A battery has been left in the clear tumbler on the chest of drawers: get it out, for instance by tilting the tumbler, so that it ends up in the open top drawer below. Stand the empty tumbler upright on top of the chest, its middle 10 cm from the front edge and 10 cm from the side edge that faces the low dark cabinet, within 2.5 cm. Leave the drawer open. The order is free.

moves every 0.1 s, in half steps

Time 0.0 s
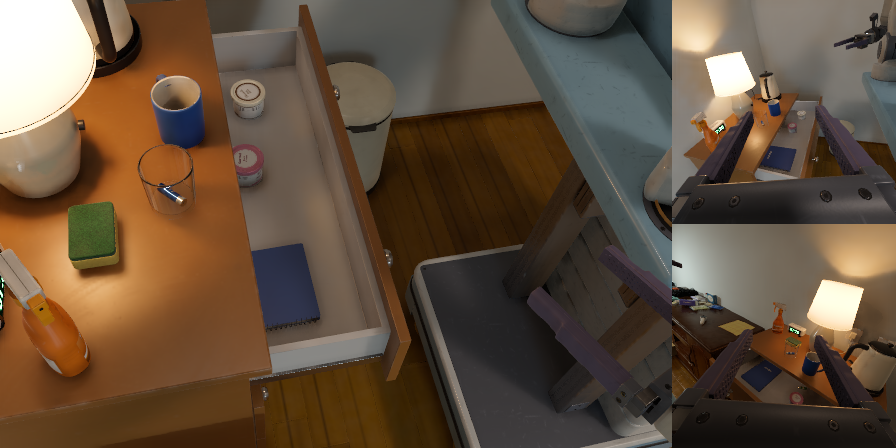C556 R541621470433509426426492566080e588549485 L556621321446511583584507554080e602558313

hold
L492502501
L482506502498498500500
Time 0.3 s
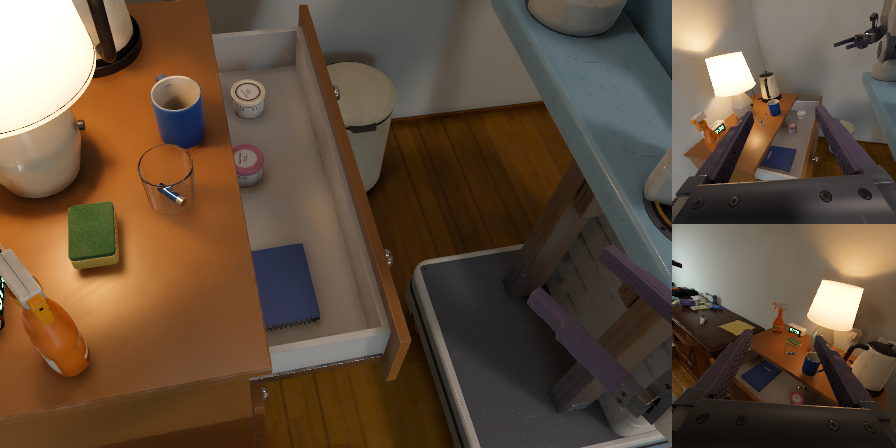C556 R541621470433509426426492566080e588549485 L555621321446511583584507554080e602558313

L456516503496496500500
L428526508494494503500
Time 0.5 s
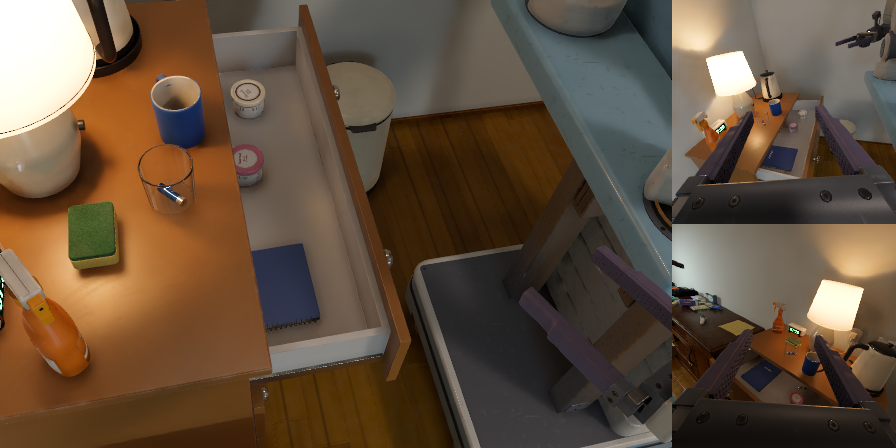C556 R541621470433509426426492566080e588549485 L553622321445511583584507554080e600558313

L399536513492492503500
L379542519490492503500
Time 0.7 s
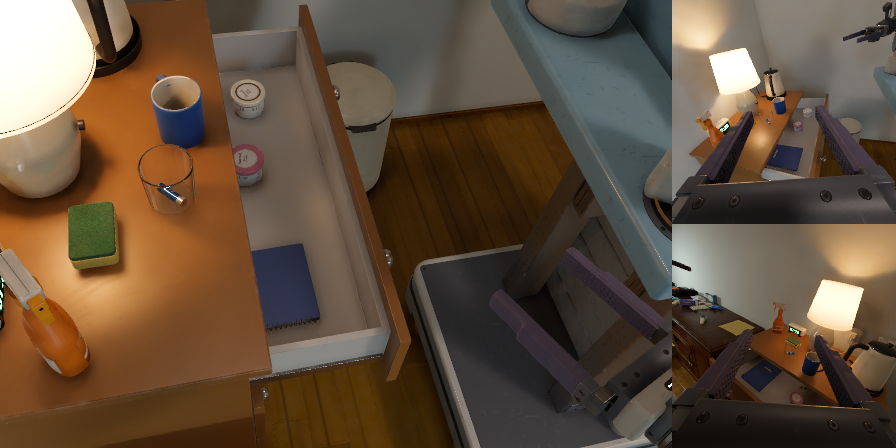C556 R541621470433509426426492566080e588549485 L546624322444512582583509556080e597559313

L370546524490490501500
L366550530492488499500
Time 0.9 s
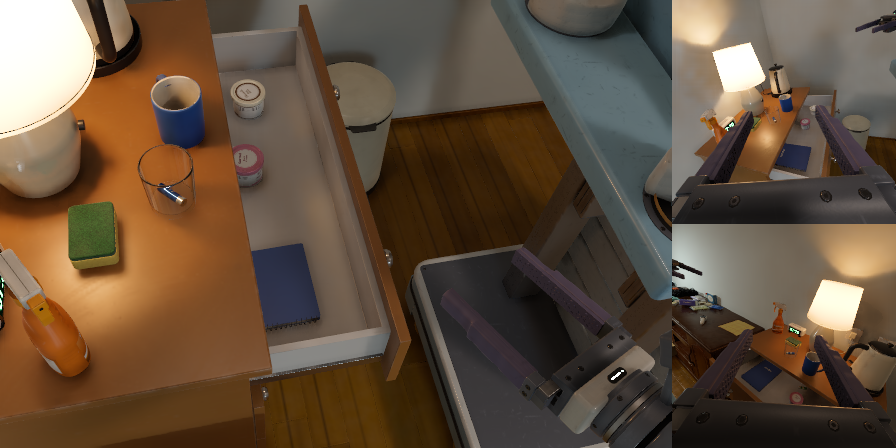C556 R541621470433509426426492566080e588549485 L535628324442514580581511557080e591560313

L369552536492488497500
L372554542492486497500
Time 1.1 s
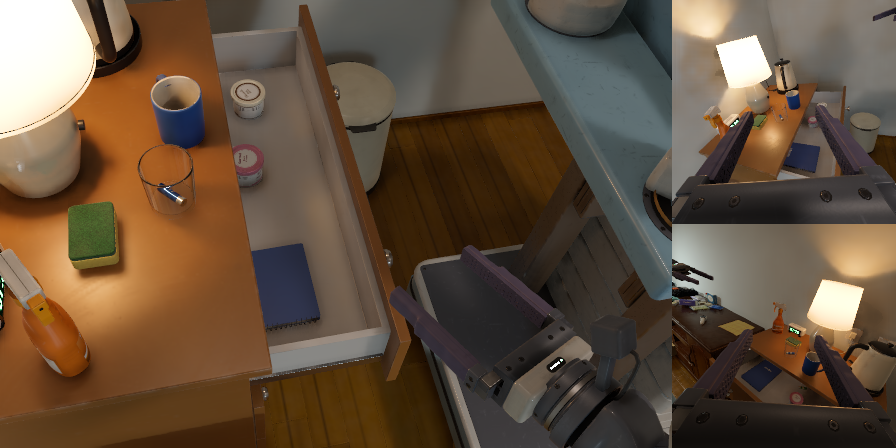C556 R541621470433509426426492566080e588549485 L527631325440516579580512559080e585562314

L374554548491486495500
L377556553493486495500
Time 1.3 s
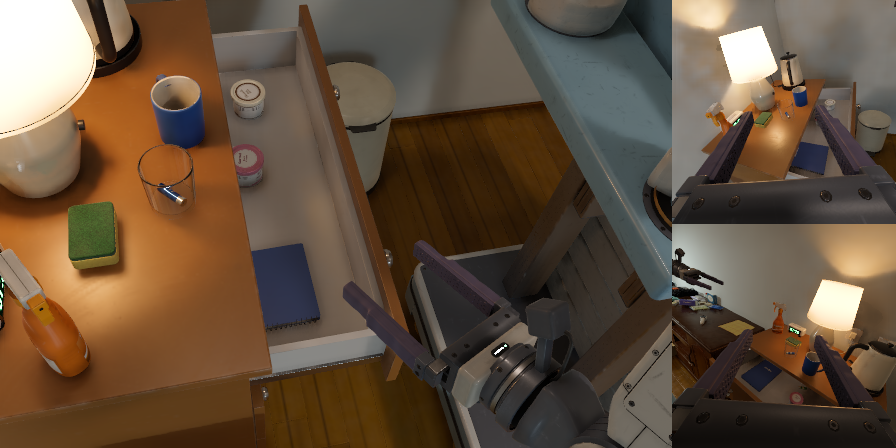C556 R541621470433509426426492567080e588549485 L514636330437519576578512562080e580564315

L382560559493486491500
L386564566493488491500
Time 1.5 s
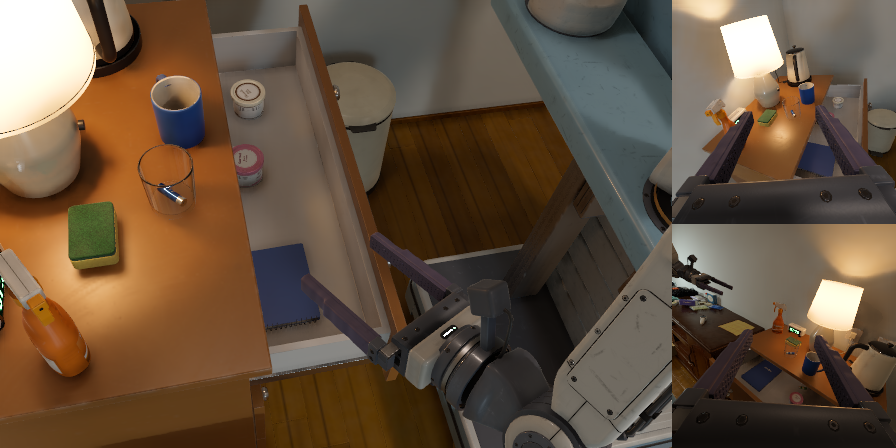C556 R541621470433509426426492567080e588549485 L505641335435521573576512564080e573566318

L391568572493488489500
L398570577493488487500
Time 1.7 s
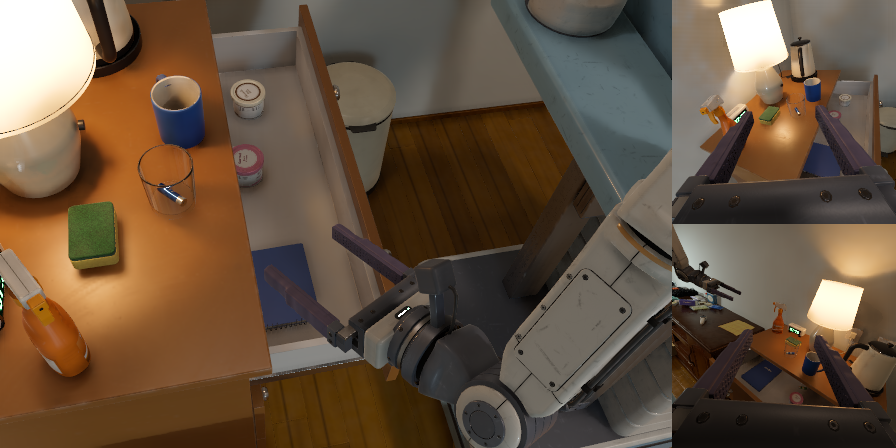C556 R541621470433509426426492567080e588549485 L496646340434525571574511566080e567569321

L406574582492486485500
L415576586492486485500
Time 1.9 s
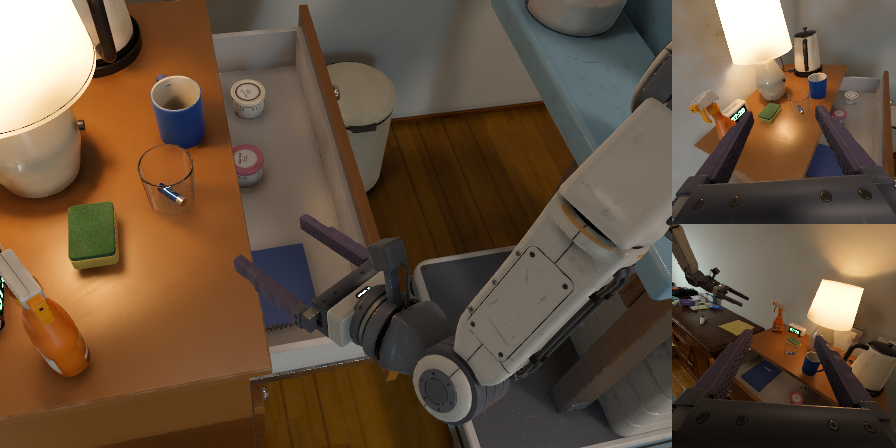C556 R541621470433509426426492567080e588549485 L488652347433529568573509568080e561571325

L423580591492488483500
L430584594494488483500
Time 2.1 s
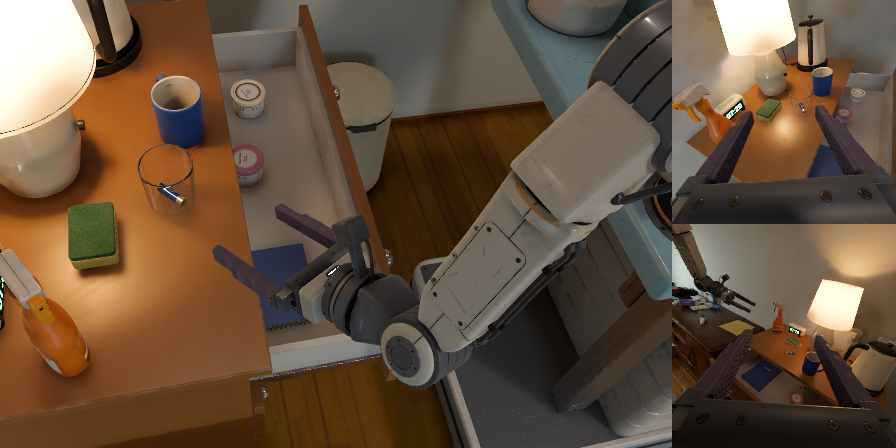C556 R541621470433509426426492567080e588549485 L482657352432532566571508570080e556574329

L440588597492490481500
L448592600492490481500
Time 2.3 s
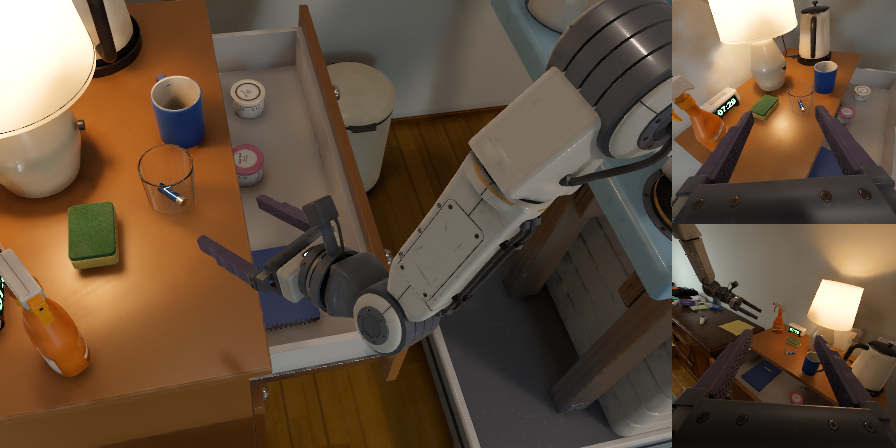C556 R541621470433509426426492567080e588549485 L475666362432538563569505572080e551577335

L456596599492490481500
L464598598492492481500
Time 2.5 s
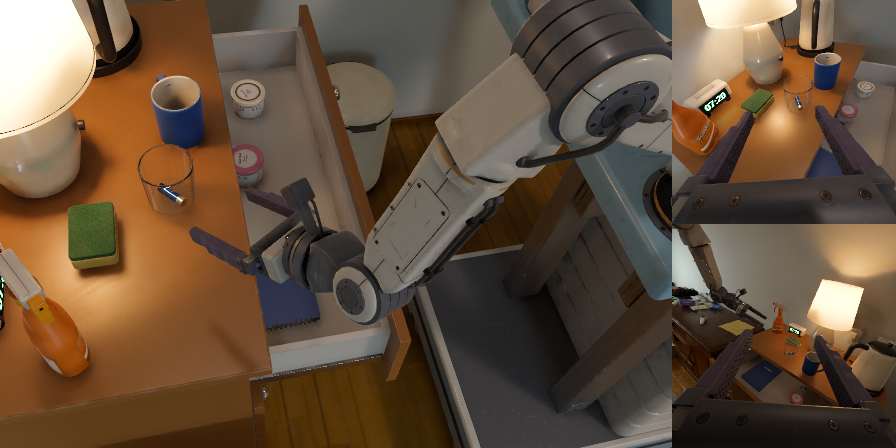C556 R541621470433509426426492567080e588549485 L472673370432543560567503574080e546580341

L471592590492492483500
L478584577495494487500
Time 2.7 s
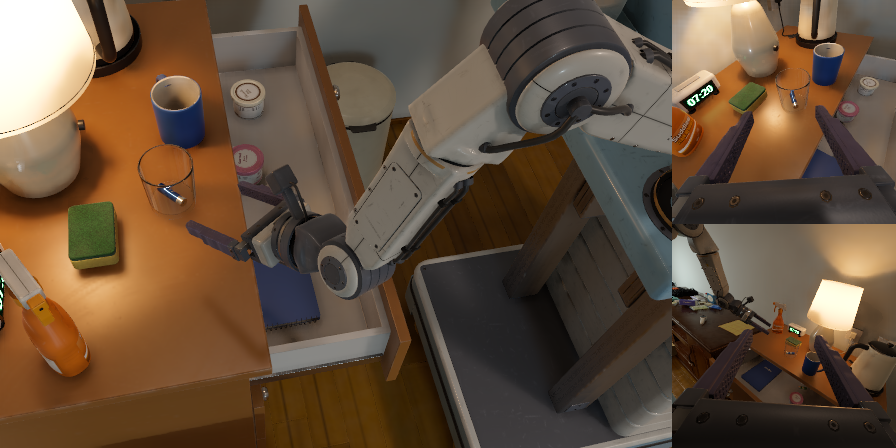C556 R541621470433509426426492567080e588549485 L469681378434548558566501575080e542585347

L482566558495496490500
L486548538
